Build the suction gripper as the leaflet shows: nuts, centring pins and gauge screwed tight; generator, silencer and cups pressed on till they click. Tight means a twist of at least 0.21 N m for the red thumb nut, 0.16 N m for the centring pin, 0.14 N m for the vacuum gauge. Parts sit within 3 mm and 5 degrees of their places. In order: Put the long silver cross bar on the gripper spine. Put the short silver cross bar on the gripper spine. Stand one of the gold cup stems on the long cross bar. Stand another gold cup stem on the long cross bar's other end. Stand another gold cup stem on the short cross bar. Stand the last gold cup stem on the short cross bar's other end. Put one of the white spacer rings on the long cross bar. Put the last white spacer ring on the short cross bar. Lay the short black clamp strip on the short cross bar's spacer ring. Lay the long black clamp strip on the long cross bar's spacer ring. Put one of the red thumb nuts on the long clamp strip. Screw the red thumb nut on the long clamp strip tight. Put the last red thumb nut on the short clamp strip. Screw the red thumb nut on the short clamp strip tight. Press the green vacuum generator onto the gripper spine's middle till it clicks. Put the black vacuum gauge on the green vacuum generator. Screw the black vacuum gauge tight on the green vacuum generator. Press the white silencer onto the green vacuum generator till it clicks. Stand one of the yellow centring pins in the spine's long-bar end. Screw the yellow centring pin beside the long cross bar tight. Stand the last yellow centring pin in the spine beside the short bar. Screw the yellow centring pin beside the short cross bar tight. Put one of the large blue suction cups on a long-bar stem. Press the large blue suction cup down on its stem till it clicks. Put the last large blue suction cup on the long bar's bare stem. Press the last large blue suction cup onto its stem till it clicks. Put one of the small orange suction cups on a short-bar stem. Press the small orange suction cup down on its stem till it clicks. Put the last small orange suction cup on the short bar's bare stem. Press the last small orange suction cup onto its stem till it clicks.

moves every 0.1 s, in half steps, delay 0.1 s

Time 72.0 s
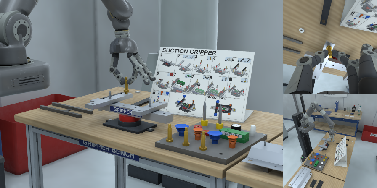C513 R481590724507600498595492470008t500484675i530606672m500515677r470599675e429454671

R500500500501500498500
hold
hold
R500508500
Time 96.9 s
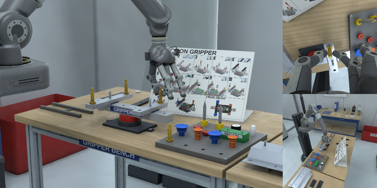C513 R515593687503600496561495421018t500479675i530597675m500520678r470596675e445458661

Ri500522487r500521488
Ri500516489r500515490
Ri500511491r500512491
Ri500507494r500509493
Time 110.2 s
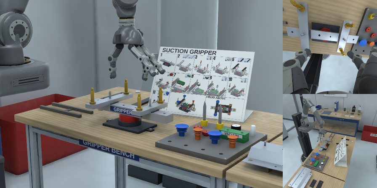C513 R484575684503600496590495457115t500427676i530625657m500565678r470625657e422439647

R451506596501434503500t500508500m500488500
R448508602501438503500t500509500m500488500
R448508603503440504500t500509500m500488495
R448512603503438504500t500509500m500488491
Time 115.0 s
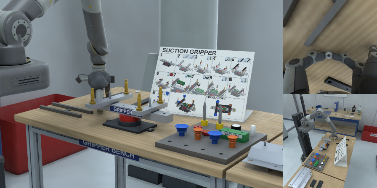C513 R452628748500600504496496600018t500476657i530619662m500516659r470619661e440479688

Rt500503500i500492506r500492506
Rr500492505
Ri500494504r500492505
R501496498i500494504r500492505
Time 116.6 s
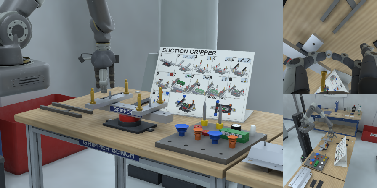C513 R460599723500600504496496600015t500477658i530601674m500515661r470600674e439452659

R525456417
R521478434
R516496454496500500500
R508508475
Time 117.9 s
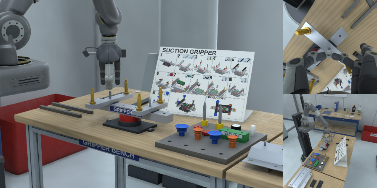C513 R466594705498600505496495600015t500477658i530601674m500515661r470600674e439447647

R500510500
R498510499
R500510500
hold
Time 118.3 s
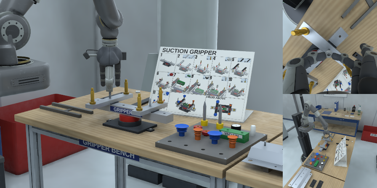C513 R466596705498600505496495600015t500477658i530601674m500515661r470600674e441448648

R500502500
hold
hold
R500516500
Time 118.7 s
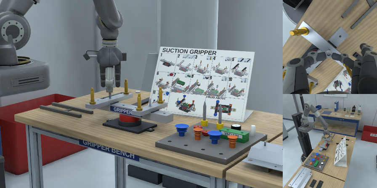C513 R466597705498600505496495600015t500477658i530601674m500515661r470600674e441448648

R500532500
R500532500
R501522498
R501510498
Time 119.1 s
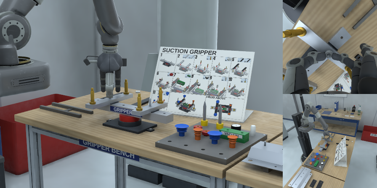C513 R466603705498600505496495600015t500477658i530601674m500515661r470600674e444452651

hold
hold
Rt500502499m500497498
Rt500501500m500499500
Rt500498500m500502500
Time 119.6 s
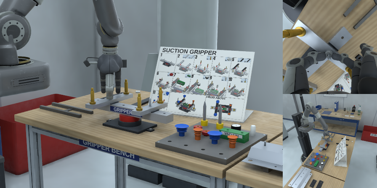C513 R466603705498600505496495600015t500477658i530601674m500515661r470600674e444452652

Rt500497500m500503500
Rt500495500m500505500
Rt500490501i500510494m500512500r500510494
Rt500493500i500516490m500511500r500516490
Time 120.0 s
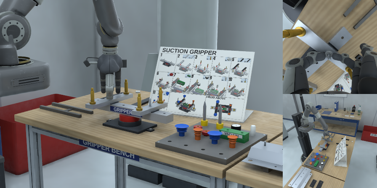C513 R466603705498600505496495600021t500474658i530601674m500518661r470600674e444452652

Rt500496500i500516489r500518488
Ri500513490r500514490
Ri500510492m500501499r500510492
hold
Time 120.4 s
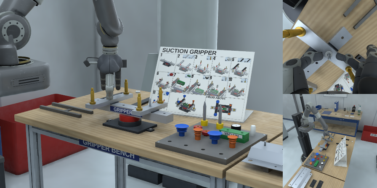C513 R466603705498600505496495600036t500469658i530619662m500528661r470619661e444452652

Rr500504497
Ri500501499
Rr500501499
hold
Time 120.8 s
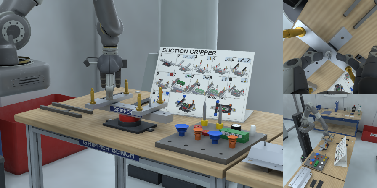C513 R466603705498600505496495600036t500469658i530623658m500528660r470625657e444452652

Ri500502498
hold
R500490500
R500468500
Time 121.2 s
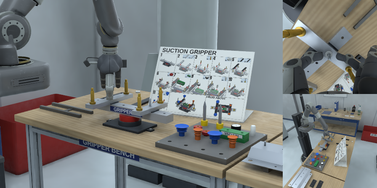C513 R466602705498600505496495600036t500469658i530623659m500528660r470624657e444451651

R500446500
R498430499
R498432499
R500444500
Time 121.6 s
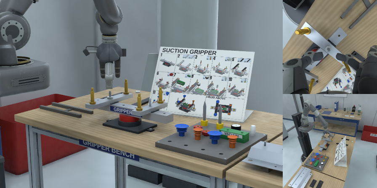C513 R466589705498600505496494600036t500469658i530623659m500528660r470624657e436444644

R502466501
R502486501
hold
hold
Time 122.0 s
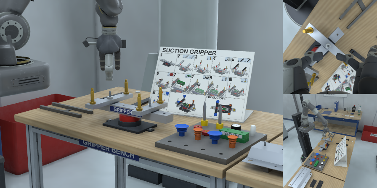C513 R466584705498600505496495600036t500469658i530623659m500528660r470625657e434443642

hold
B503500503
B514500510
R502502501 B528500520
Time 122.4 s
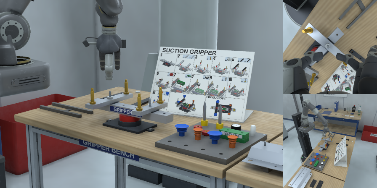C513 R465584707498600505494494600036t500469658i530623659m500528660r470625657e435443645

B540501527
B550501534
R499500502 B556502537
R499500502 B557502540
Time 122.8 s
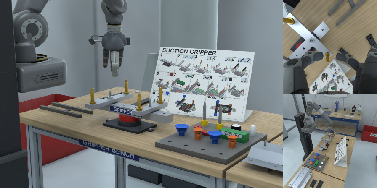C513 R470584735497600505482495598036t500469658i530623659m500528660r470625657e446443665

B555502538
B549501534
B539501528
B526501520
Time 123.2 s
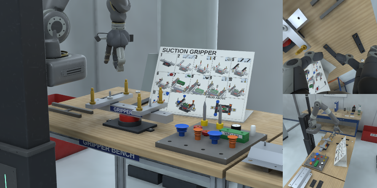C513 R471584757496600504473495596036t500469658i530623659m500528660r470625657e454443688

B512500508
R500498496
hold
hold
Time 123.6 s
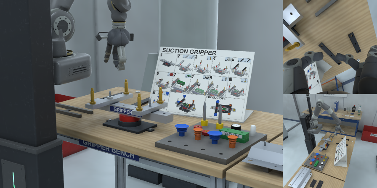C513 R471584758497600504472495596036t500469658i530623659m500528660r470625657e455443691

R499500502
hold
hold
hold
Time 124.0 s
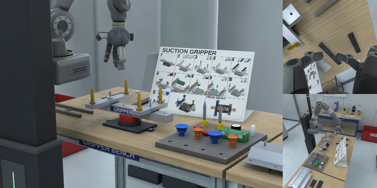C513 R471584759497600504472495596036t500469658i530623659m500528660r470625657e455443691

hold
R504492515
R509486536
R519498562500502500500
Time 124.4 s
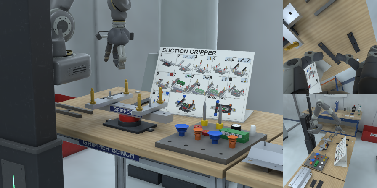C513 R472582762497600505472495596036t500469658i530623659m500528660r470625657e456444692

R523520585
R528534598500502500500
R528542603501504498500
R528546603
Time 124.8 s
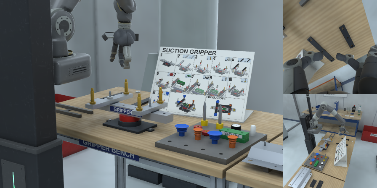C513 R478589783497600504475496597036t500469658i530623659m500528660r470625657e463455707

R529548601502502496500
R529550601
R527552600501504498500
R528554598
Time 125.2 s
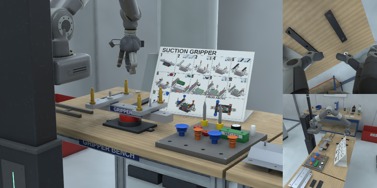C513 R484600805497600503477497597036t500469658i530623659m500528660r470625657e467474725

R527556595504504497500
R524560587
R521560575
R516552554
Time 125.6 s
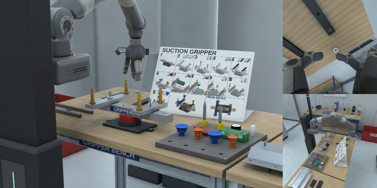C513 R490613824498600503479497598036t500469658i530623659m500528660r470625657e467498738

R510542534
R506528516
R503516508
R501506503
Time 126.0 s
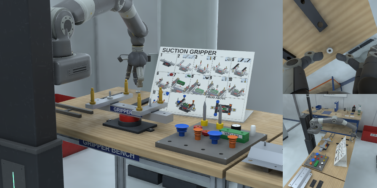C513 R491620829499600504479496598036t500469658i530623659m500528660r470625657e466508741

hold
hold
R500500500
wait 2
R500514500
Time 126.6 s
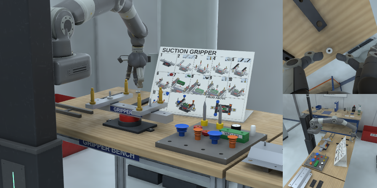C513 R491620829499600504479496598036t500469658i530623659m500528660r470625657e466508741

R502530501
R502534501
R501528503
R500522500
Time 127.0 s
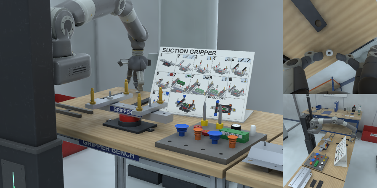C513 R492626830499600504479496598036t500469658i530623659m500528660r470625657e466513742

R500514500
R500506500
R500506500t500501500
hold
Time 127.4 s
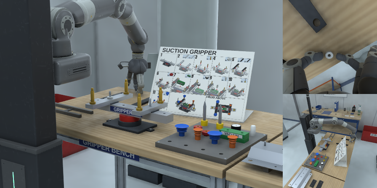C513 R491628830499600504479496598036t500469657i530623659m500528660r470625657e466514743

hold
Rt500505500i500502498m500495500
hold
R500504500t500504501
Rt500503501m500495500
Rm500495500
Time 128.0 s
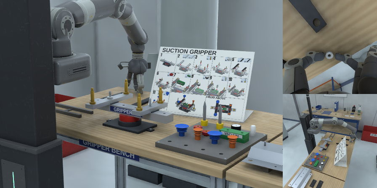C513 R491628830499600504479496598027t500473657i530622660m500524660r470625657e466514743

Rt500503500
Rt500503500m500495500
Rt500504500m500495500
Rt500504501
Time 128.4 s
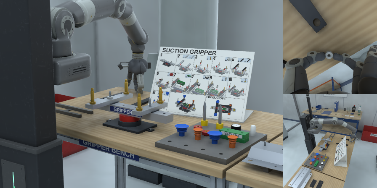C513 R492628830499600504479496598018t500476657i530622660m500517660r470625657e466514743

Rt500499500m500499499
Rt500501499i500501499m500497498r500496503
Ri500496503m500496497r500493506
Rt500503499i500494505m500495498r500492506
Ri500494505r500492506
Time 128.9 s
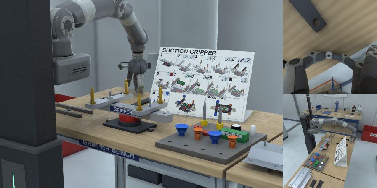C513 R491628830499600504478496598017t500476657i530616664m500517659r470619662e466514743

Ri500496503r500492506
Rr500492505
Ri500497502r500492505
R500500500r500492505
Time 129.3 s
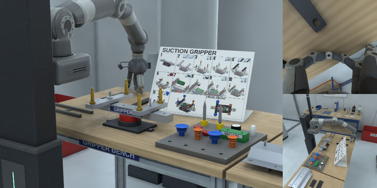C513 R491628830499600505478495598017t500476657i530613666m500516659r470609668e466514743

R500492500i500497502r500494504
R501484498i500496503m500495499r500494503
R501480498t500503500i500496503m500496499r500495503
R491474505i500497502
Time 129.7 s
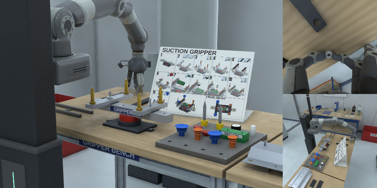C513 R492625830499600504479495598015t500477657i530610669m500515660r470602672e466512742

R476470513t500504499i500501499m500495498
R473450509
R487418496498502499500
R500402467
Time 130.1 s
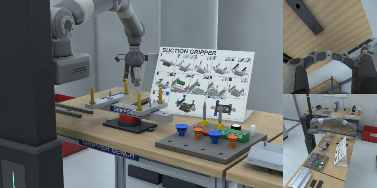C513 R487614831499600504479496598015t500477658i530607671m500515660r470600674e464503741

R509412435
R514430411
R515448396e522398426
R515464387
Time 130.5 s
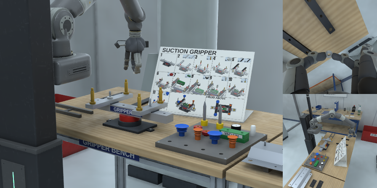C513 R490598813500600505479495598015t500477658i530607671m500515660r470600674e467478728

R516476384
R516484384
R516488384496500500500
R517490382
